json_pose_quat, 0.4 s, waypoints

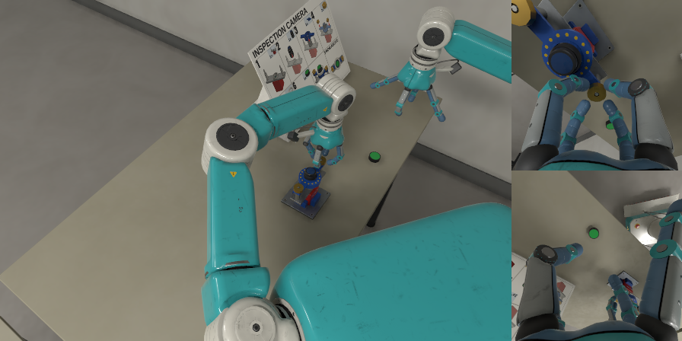R 498 -276 220, 0 0 -100, -55 84 0, 50, tips 0 -32 123, 93 0 111, 0 32 123, -95 0 110. L 471 -49 120, 0 0 -100, 72 69 0, 29, tips 0 21 123, 21 0 123, 0 -21 123, -21 0 123. Camera -109 305 897, 60 -18 -78, -29 -96 0
{"right": {"position": [0.498, -0.276, 0.220], "rotation": [0.001, -0.286, 0.958, 0.001], "gripper": 0.050, "thumb": [0.000, -0.032, 0.123], "index": [0.093, 0.000, 0.111], "middle": [0.000, 0.032, 0.123], "ring": [-0.095, 0.000, 0.110]}, "left": {"position": [0.471, -0.049, 0.120], "rotation": [0.001, 0.391, 0.920, -0.002], "gripper": 0.029, "thumb": [0.000, 0.021, 0.123], "index": [0.021, 0.000, 0.123], "middle": [0.000, -0.021, 0.123], "ring": [-0.021, 0.000, 0.123]}}

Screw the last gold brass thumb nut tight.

{"right": {"position": [0.499, -0.276, 0.220], "thumb": [0.000, -0.031, 0.123], "index": [0.096, 0.000, 0.109], "ring": [-0.097, 0.000, 0.108]}, "left": {"position": [0.471, -0.048, 0.115], "rotation": [0.000, 0.029, 1.000, -0.001], "index": [0.022, 0.000, 0.123]}}
